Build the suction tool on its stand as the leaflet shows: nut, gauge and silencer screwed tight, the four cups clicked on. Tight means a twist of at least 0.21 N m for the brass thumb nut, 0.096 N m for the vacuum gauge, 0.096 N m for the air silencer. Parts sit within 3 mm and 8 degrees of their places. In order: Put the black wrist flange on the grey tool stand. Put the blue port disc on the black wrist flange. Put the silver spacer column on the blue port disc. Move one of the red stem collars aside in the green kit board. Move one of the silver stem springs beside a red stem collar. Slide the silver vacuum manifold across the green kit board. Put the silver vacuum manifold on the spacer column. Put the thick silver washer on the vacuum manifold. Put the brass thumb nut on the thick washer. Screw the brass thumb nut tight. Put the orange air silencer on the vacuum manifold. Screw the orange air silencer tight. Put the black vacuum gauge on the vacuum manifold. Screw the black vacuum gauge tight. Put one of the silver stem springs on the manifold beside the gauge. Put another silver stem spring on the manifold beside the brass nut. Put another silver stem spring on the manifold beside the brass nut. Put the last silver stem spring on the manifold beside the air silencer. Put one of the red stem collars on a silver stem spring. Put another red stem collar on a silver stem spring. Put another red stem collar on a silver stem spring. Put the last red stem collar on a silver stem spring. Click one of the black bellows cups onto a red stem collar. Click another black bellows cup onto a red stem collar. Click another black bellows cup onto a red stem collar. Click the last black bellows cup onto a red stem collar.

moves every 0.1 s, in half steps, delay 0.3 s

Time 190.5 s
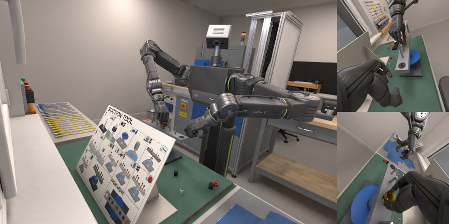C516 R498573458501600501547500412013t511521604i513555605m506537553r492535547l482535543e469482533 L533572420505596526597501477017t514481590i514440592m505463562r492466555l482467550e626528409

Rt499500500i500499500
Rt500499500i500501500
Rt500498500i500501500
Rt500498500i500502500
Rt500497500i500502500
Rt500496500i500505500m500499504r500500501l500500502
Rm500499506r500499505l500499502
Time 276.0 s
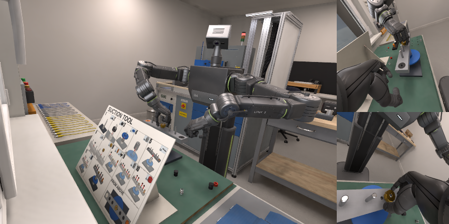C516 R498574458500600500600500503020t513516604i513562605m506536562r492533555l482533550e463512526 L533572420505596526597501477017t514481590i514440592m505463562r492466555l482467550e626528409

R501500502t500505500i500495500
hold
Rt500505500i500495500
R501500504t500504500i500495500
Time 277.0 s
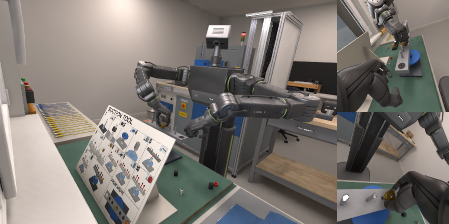C516 R498574458500600500600500504012t513522604i513557605m506536561r492534555l482533549e463512525 L533572420505596526597501477017t514481590i514440592m505463562r492466555l482467550e626528409

R501498502500510500500r500500498l500500498
R500498500500532500500i505472487m500500497r500500498l500500498
R500498500500552500500e485486533
R499498498500564500500m500500497r500500498l500501498
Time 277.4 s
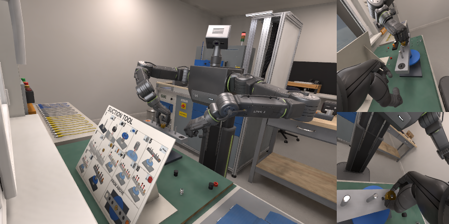C516 R498574458500600500600500504011t512523604i513556605m506536558r492533552l483533547e463512525 L533572420505596526597501477017t514481590i514440592m505463562r492466555l482467550e626528409

R500498500500568500500
R499498502498568499500e489466540
R501498504498556499500t508530487m500501499r500501498l500501499
R499498502499536498500
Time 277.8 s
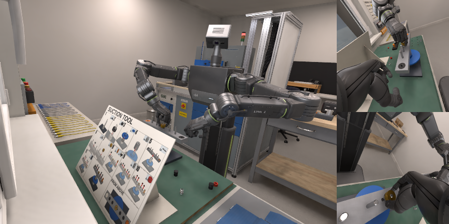C516 R498574458499600501598501482011t511523604i513555605m506536555r492533550l482533545e461510530 L533572420505596526597501477017t514481590i514440592m505463562r492466555l482467550e626528410

hold
Rt514530488m500501500r500501499
hold
hold
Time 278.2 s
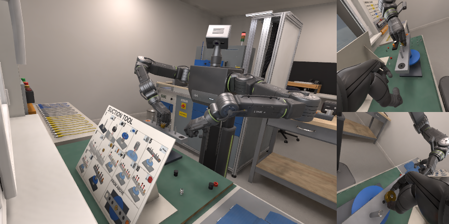C516 R498574458500600501587500451010t505523603i514555605m506537553r492534548l482535543e460505535 L533572420505596526597501477017t514481590i514440592m505463562r492466555l482467550e626528409

R499498502499516502500t514530487i504473488r499501500
R499498502499530502500
R499498502500530500500
Rt516530487
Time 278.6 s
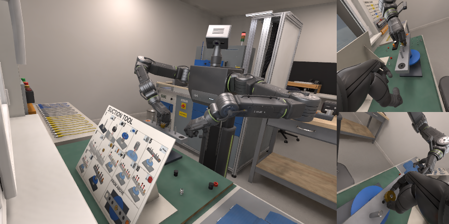C516 R498574458501600501586500449011t507523604i514555605m506538553r492535547l482535543e460505535 L533572420505596526597501477017t514481590i514440592m505463562r492466555l482467550e626528409

hold
hold
Rt518531487
hold
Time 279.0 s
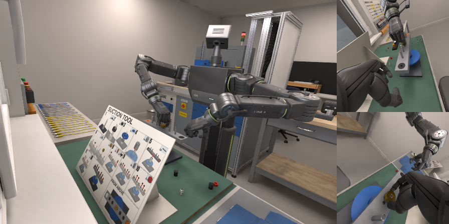C516 R498574458501600501579500439011t506523603i514555605m506538553r491536547l482535543e460503537 L533572420505596526597501477017t514481590i514440592m505463562r492466555l482467550e626528409

Rt510516495i501486495
Rt499500500i500499500
Rt499499500i500501500
Rt500499500i500501500
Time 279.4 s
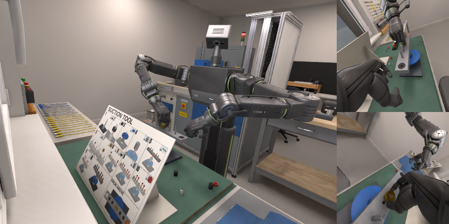C516 R498574458501600501579500438011t507523604i514555605m506538553r491536547l482535543e460503537 L533572420505596526597501477017t514481590i514440592m505463562r492466555l482467550e626528409

Rt501498500i500502500
Rt501498500i500502500
Rt503493500i499506500m500499503r500500501l500500501
Rt504495501m500500505r500499505l501498503
Rt505497501i498503500l500498504
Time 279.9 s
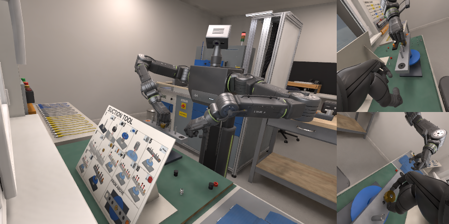C516 R498574458501600501578500438014t505521604i515558605m506538553r491536547l482535543e460502537 L533572420505596526597501477017t514481590i514440592m505463562r492466555l482467550e626528409

Ri499500500m499500505r500499502l500499502
Rt503501500i499499500m499499504r500500502l500500501
Rm500499504l500500501
hold
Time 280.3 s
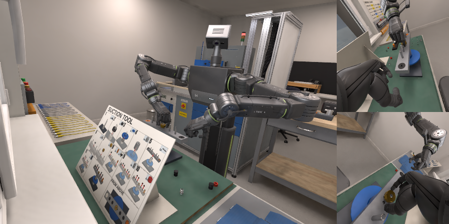C516 R498574458501600501578500437023t510515604i514563605m506538557r491534551l482533546e460502537 L533572420505596526597501477017t514481590i514440592m505463562r492466555l482467550e626528409

Rr500500502l500500501
Rm500500501l501500501
Rr500500502l501500501
R501494504t500502500i500498500l501500502
R499476504t500506499i500494499
R491458504t500502500i500499500r500499501
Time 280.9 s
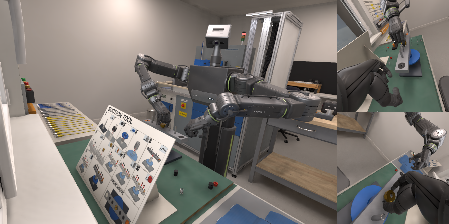C516 R498574458501600501578500437021t512516604i513562605m506537562r491534554l482533548e460502537 L533572420505596526597501477017t514481590i514440592m505463562r492466555l482467550e626528409

R460448503
R425452508502502501500e493496527
R392472516502508501500t500499500e488508536
R373496523502514501500e486516542
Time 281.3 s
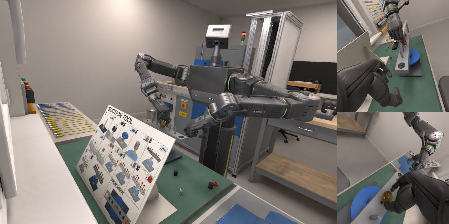C516 R497570458501600501578500437016t513520604i513560605m505536562r491534556l482533550e460501538 L533572420505596526597501477017t514481590i514440592m505463562r492466555l482467550e626528409

R367516530501522502500e485524546
R366530534501526504500e486528542
R370538537498528506500e488528542
R370546537498528506500e490532535
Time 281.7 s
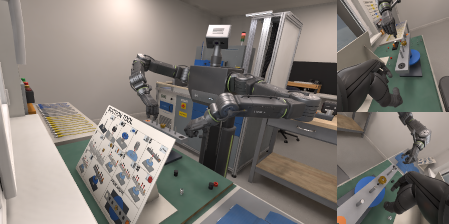C516 R480566460501600502575500434018t512518604i513561605m505537563r491533556l482533550e458501544 L533572420505596526597501477017t514481590i514440592m505463562r492466555l482467550e626528409

R372554535499528504500e491544525
R373560531499526502500e493548509
R379568531500524500500e496552499
R386570529498522499500
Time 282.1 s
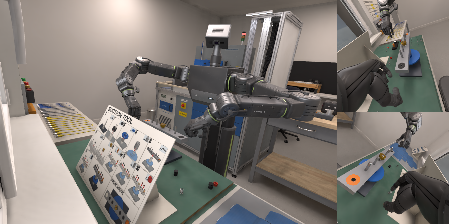C516 R461571465499600501565501424018t512518604i513561605m505537563r491533556l482533550e456506551 L533572420505596526597501477017t514481590i514440592m505463562r492466555l482467550e626528410

R408564526498518499500
R430554520500514500500
R459542514500508500500
R481534507
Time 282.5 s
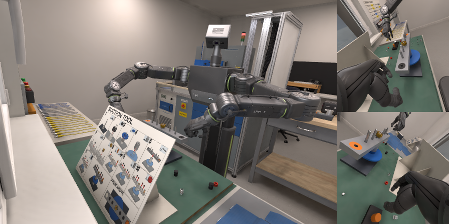C516 R441582470500600501554501416018t512518604i513561605m505537563r491533556l482533550e455514552 L532572420505596526597501477017t514481590i514440592m505463562r492466555l482467550e626528410

R495522503
hold
hold
hold
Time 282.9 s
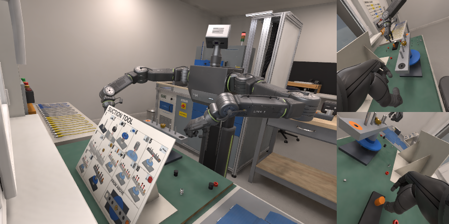C516 R431591472501600501549500413018t512518604i513561605m505537563r491533556l482533550e455521550 L533572420505596526597501477017t514481590i514440592m505463562r492466555l482467550e626528410

hold
hold
hold
R504498501
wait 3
R501516504
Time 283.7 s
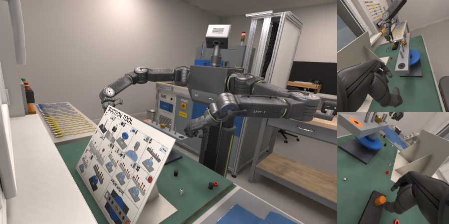C516 R431591472501600501549501413018t512518604i513561605m505537563r491533556l482533550e455522550 L533572420505596526597501477017t514481590i514440592m505463562r492466555l482467550e626528410

R501534504
R501546504
R499546502
R499536502
R502526501
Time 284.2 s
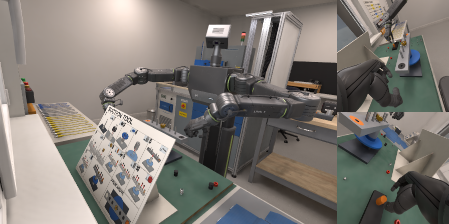C516 R431594472501600501549501413018t512518604i513561605m505537563r491533556l482533550e455523550 L533572420505596526597501477017t514481590i514440592m505463562r492466555l482467550e626528410

R502516501
R501514502
hold
hold
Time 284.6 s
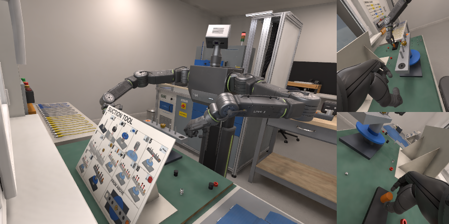C516 R431600472501600501549500413018t512518604i513561605m505537563r491533556l482533550e456528548 L532572420505596526597501477017t514481590i514440592m505463562r492466555l482467550e626528410

hold
hold
Rt500505500i500494500
Rt500510500i500490500
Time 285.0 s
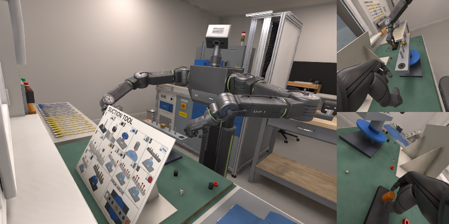C516 R431602472501600501549501413018t512518604i513561605m505537563r491533556l482533550e456529547 L533572420505596526597501477017t514481590i514440592m505463562r492466555l482467550e626528410

Rt500504499i500495499m500500499r500500499
Rt501500500i500498500m499500500
Rt501500500i500497500
Rt501506499i501492498m500500499l500500499
Rt501511498i502488497m500500497r500500497l500500498
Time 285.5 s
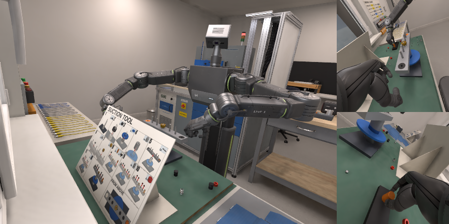C516 R431602472501600501549501413009t512524604i513554605m505537562r491533556l482533550e456529547 L533572420505596526597501477017t514481590i514440592m505463562r492466555l482467550e626528410

Rt501512497i502488496
Rm500500497l501500498
Rm500500497r500500498l501500498
Rr500500498
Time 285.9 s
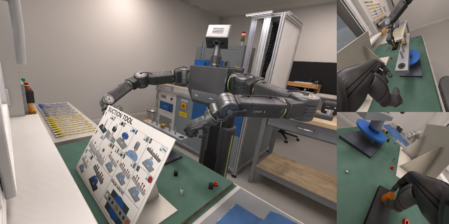C516 R431602472501600501549501413007t513524604i513552605m505537560r492533554l482533549e456529547 L533572420505596526597501477017t514481590i514440592m505463562r492466555l482467550e626528409

Rt501512497m500500497r500500498l500500498
R501496502
R499490502m500500498r500500498l500500498
R499484502m500500498r500501498
R500480500
R502476501
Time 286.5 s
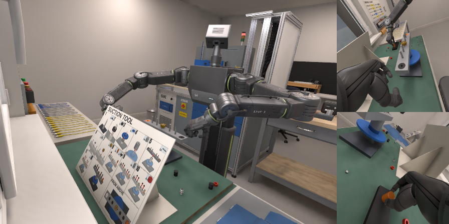C516 R431602472501600501549501413007t513525604i513552605m505537556r492533550l482533545e456529547 L533572420505596526597501477017t514481590i514440592m505463562r492466555l482467550e626528409

R502470501m500501498r500501499l500501499
R504466501
R504462501
R501468502
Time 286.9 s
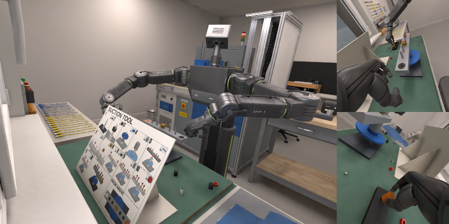C516 R431599472501600501549501413007t513525604i513552605m505537554r492534549l482533544e456528548 L533572420505596526597501477017t514481590i514440592m505463562r492466555l482467550e626528410

R501480502r500501499l500501499
hold
hold
hold
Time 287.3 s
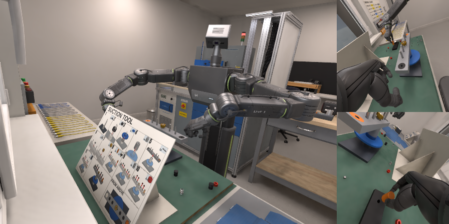C516 R431594472500600501549501413007t513525604i513552605m505538552r492535548l482534543e455525550 L533572420505596526597501477017t514481590i514440592m505463562r492466555l482467550e626528410

R532474503496488499500
R563448503494476498500
R589426508492464498500
R596418514497458497500
R595418524501454498500e499456527
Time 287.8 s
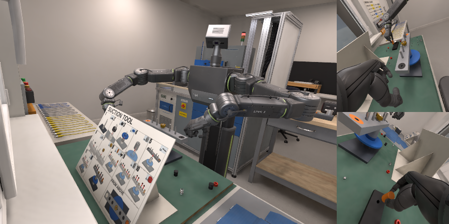C516 R431593472501600501549501413007t513525604i513552605m505538552r492536547l482535543e455524550 L533572420505596526597501477017t514481590i514440592m505463562r492466555l482467550e626528410

R591422531507454498500e501450519
R587422538511454499500
R585424538511454499500
R589426537508454500500
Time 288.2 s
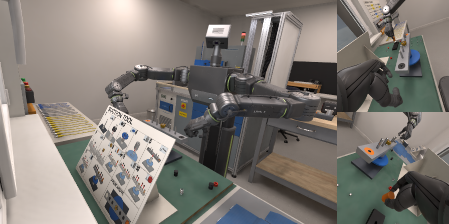C516 R446580473501600498567498426007t513525604i513552605m505538552r492536547l482535543e455517557 L533572420505596526597501477017t514481590i514440592m505463562r492466555l482467550e626528410

R595436532506454502500
R597460523500460500500
R592486513494468498500e501490496
R565508505494480498500
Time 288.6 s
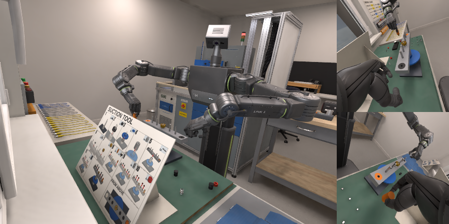C516 R460568479501600503584501445007t513525604i513552605m505538552r492536547l482535543e455510560 L533572420505596526597501477017t514481590i514440592m505463562r492466555l482467550e626528409

R538518504496488499500
R515518504
hold
hold
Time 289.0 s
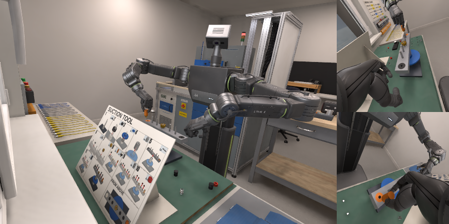C516 R475564482499600502593501462007t513525604i513552605m505538552r492536547l482535543e455507560 L533572420505596526597501477017t514481590i514440592m505463562r492466555l482467550e626528409

hold
hold
R501500502
R501504502
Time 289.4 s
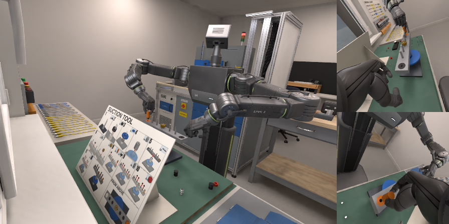C516 R477566482500600501593501464007t513525604i513552605m505538552r492536547l482535543e455508560 L533572420505596526597501477017t514481590i514440592m505463562r492466555l482467550e626528409

R501506502
R501506502
R501506502
hold
R499506502
